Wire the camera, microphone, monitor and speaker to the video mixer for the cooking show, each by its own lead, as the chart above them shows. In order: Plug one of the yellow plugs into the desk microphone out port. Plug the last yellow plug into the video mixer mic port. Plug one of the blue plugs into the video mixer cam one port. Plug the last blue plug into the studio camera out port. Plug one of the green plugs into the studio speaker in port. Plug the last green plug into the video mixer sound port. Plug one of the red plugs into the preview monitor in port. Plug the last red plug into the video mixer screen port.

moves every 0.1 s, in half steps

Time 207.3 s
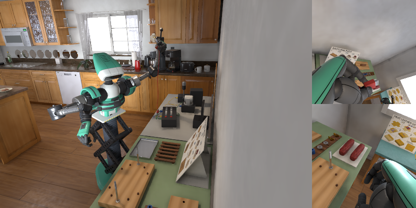C522 R402654488533594493478500402011t517528606i517566608m506544574r490540566l478540559e320634558 L498543658443516420419473552000t518463624i516443626m507455562r490457555l478458551e486608736

hold
hold
hold
Lt500478491
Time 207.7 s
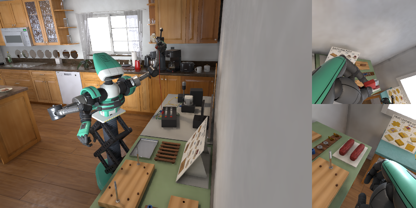C522 R402654488533594493478500402011t517528606i517566608m506544574r490540566l478540559e320634558 L498543658443516420419473552000t518463624i516443626m507455562r490457555l478458551e486608736

hold
hold
hold
hold
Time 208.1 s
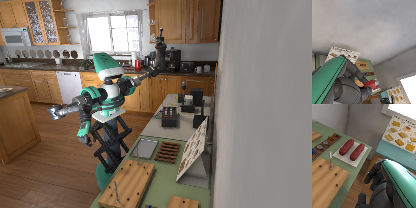C522 R402654488533594493478500402011t517528606i517566608m506544574r490540566l478540559e320634558 L498543658443516420419473552000t518463624i516443626m507455562r490457555l478458551e486608736

hold
hold
Lt499478491i505525488
hold
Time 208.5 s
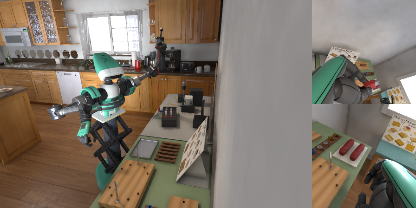C522 R402654488533594493478500402011t517528606i517566608m506544574r490540566l478540559e320634558 L498543658443516420419473552000t517464624i516443626m507455562r490457555l478458551e486608736

hold
hold
hold
hold
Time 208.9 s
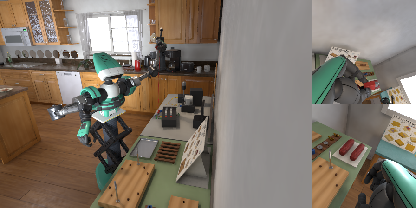C522 R402654488533594493478500402011t517528606i517566608m506544574r490540566l478540559e320634558 L498543658443516420419473552000t515464624i516443626m507455562r490457555l478458551e486608736

hold
hold
hold
hold
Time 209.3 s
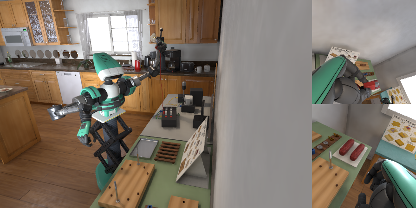C522 R402654488533594493478500402011t517528606i517566608m506544574r490540566l478540559e320634558 L498543658443516420419473552000t515464624i516443626m507455562r490457555l478458551e486608736

hold
hold
hold
hold
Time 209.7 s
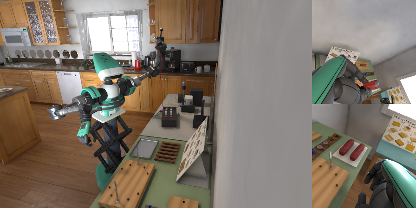C522 R402654488533594493478500402011t517528606i517566608m506544574r490540566l478540559e320634558 L498543658443516420419473552000t515464624i516443626m507455562r490457555l478458551e486608736

hold
hold
hold
hold
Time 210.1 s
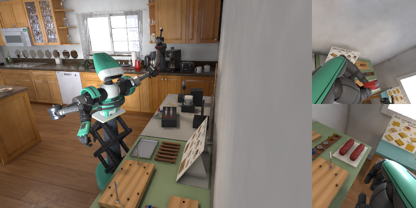C522 R402654488533594493478500402011t517528606i517566608m506544574r490540566l478540559e320634558 L498543658443516420419473552000t514464624i516443626m507455562r490457555l478458551e486608736

Lt503478491
hold
hold
hold
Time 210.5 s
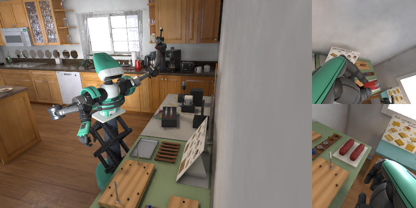C522 R402654488533594493478500402011t517528606i517566608m506544574r490540566l478540559e320634558 L498543658443516420419473552000t515464624i516443625m507455562r490457555l478458551e486608736

hold
hold
hold
hold
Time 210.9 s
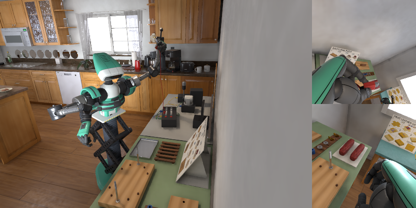C522 R402654488533594493478500402011t517528606i517566608m506544574r490540566l478540559e320634558 L498543658443516420419473552000t515464624i516443625m507455562r490457555l478458551e486608736

hold
hold
hold
hold
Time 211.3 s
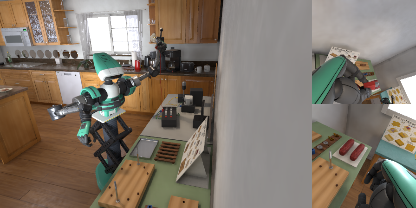C522 R402654488533594493478500402011t517528606i517566608m506544574r490540566l478540559e320634558 L498543658443516420419473552000t515464624i516443625m507455562r490457555l478458551e486608736

hold
hold
hold
hold
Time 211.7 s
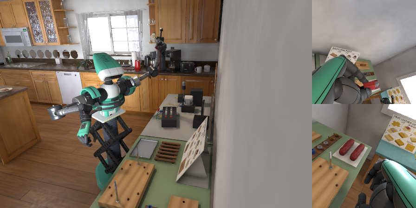C522 R402654488533594493478500402011t517528606i517566608m506544574r490540566l478540559e320634558 L498543658443516420419473552000t515464624i516443625m507455562r490457555l478458551e486608736

hold
Lt504477491i505524489
hold
hold
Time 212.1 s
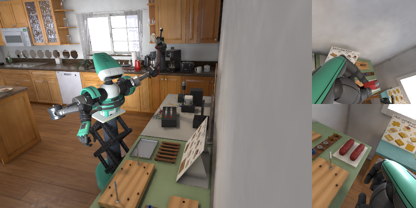C522 R402654488533594493478500402011t517528606i517566608m506544574r490540566l478540559e320634558 L498543658443516420419473552000t515464624i516443625m507455562r490457555l478458551e486608736

L494504486
L486508471501500501500
L480512457
L476514450502500504500
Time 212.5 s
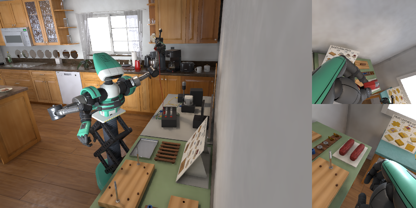C522 R402654488533594493478500402011t517528606i517566608m506544574r490540566l478540559e320634558 L495545652442516420420472552000t515464624i516443625m507455562r490457555l478458551e486608735

L473518447502500504500
L474524448502500504500
L475534451502498504500
L477544454503498506500
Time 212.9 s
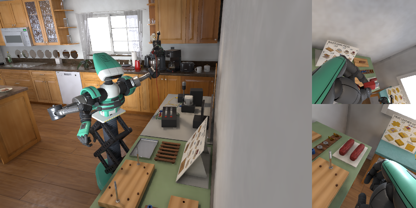C522 R402654488533594493478500402011t517528606i517566608m506544574r490540566l478540559e320634558 L490551641443515420420468551000t515464624i516443625m507455562r490457555l478458551e488610733

L482552464503500506500
L488556472503500506500e501524520
L488562481503500506500e497526530
L487566488503498506500
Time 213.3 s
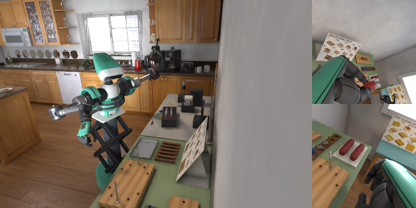C522 R402655488533594493478500402011t517528606i517566608m506544574r490540566l478540559e320634558 L487563635442514420421464550000t515464624i516443625m507455562r490457555l478458551e488615737

L488570489503498506500
L491570489503498506500
L502566483504500507500
L516558477505498510500
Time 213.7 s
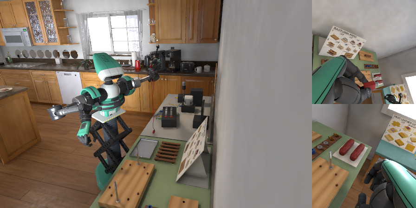C522 R402654488533594493478500402011t517528606i517566608m506544574r490540566l478540559e320634558 L486577632442513419423459548000t515464624i516443625m507455562r490457555l478458551e487621743

L535546472506498511500
L549532472507496513500
L557524471507496513500
L559520473507494513500
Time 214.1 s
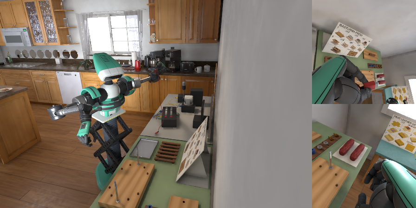C522 R402654488533594493478500402011t517528606i517566608m506544574r490540566l478540559e320634558 L496583627443512418426450544000t515464624i516443625m507455562r490457555l478458551e489623739

L559520473506494514500
L560522474506494514500e509498473
L563528477508492515500e509498479
L564532478508490515500e508498477
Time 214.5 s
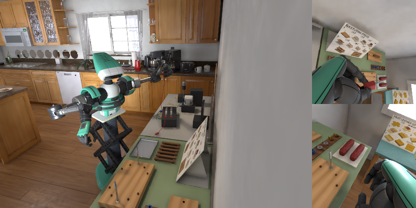C522 R402654488533594492478500402011t517528606i517566608m506544574r490540566l478540559e320633559 L509588621446510416429440538000t515464624i516443625m507455562r490457555l478458551e491622733

L569540480508488515500e508504477
L570542481508488518500
L572552485509486520500
L572562488509484520500
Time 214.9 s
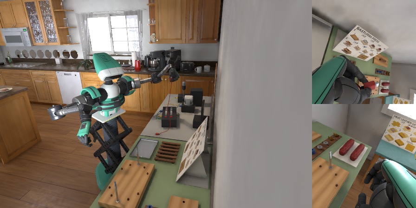C522 R402654488533594493478500402011t517528606i517566608m506544574r490540566l478540559e320634558 L524598618452509413435429528000t515464624i516443625m507455562r490457555l478458551e493624728

L569576494508482521500
L565588498506480522500
L562598501508476524500
L560604504508476524500
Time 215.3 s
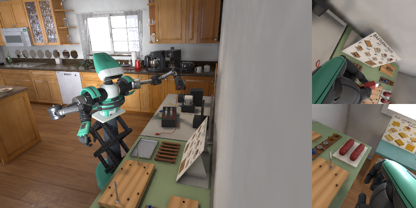C522 R402654488533594493478500402011t517528606i517566608m506544574r490540566l478540559e320634558 L538617617464507407444418515000t515464624i516443625m507455562r490457555l478458551e494629727

L554606510506474525500e499524513
L549608516506472525500e496524518
L540606530504470525500e492526531
L532606542502468527500e487528543
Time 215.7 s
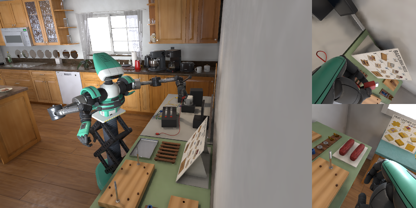C522 R402654488533594493478500402011t517528606i517566608m506544574r490540566l478540559e320633558 L548639621482505402458409503000t515464624i516443625m507455562r490457555l478458551e493634731

L527608550501466528500e482524551
L521608553499464527500
L523610555499464527500
L526606557498468526500
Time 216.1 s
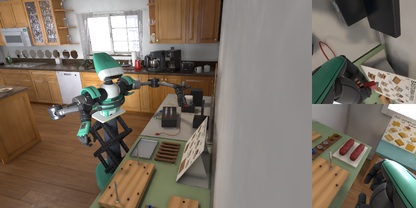C522 R402654488533594493478500402011t517528606i517566608m506544574r490540566l478540559e320634558 L554662632507503400477403496000t515464624i516443625m507455562r490457555l478458551e489639741

L529600563498472523500
L530594570499476518500
L532588577499480516500
L532582583497482511500
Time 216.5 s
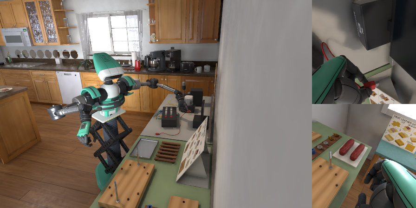C522 R402654488533594493478500402011t517528606i517566608m506544574r490540566l478540559e320634558 L561681646522503403491401495000t515464624i516443625m507455562r490457555l478458551e486643747

L529582580497486509500
L525584573499490507500
L516582559499494504500
L510578548
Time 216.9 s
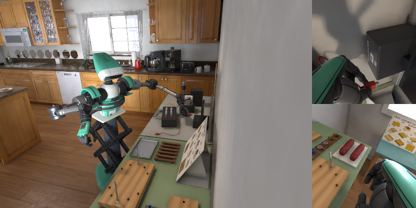C522 R402654488533594493478500402011t517528606i517566608m506544574r490540566l478540559e320634558 L566698660529503404495400496000t515464624i516443625m507455562r490457555l478458551e483647750

L504572531e500516494
L499562518
L499548507t502476490
L497540503
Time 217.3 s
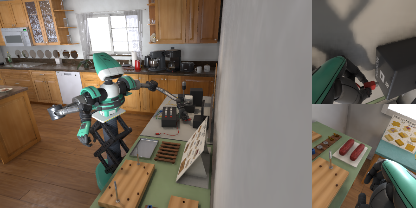C522 R402654488533594493478500402011t517528606i517566608m506544574r490540566l478540559e320633559 L566710664529503404495400496000t515464624i516443625m507455562r490457555l478458551e483650749

L500520500
hold
hold
hold
L503498500499498513500
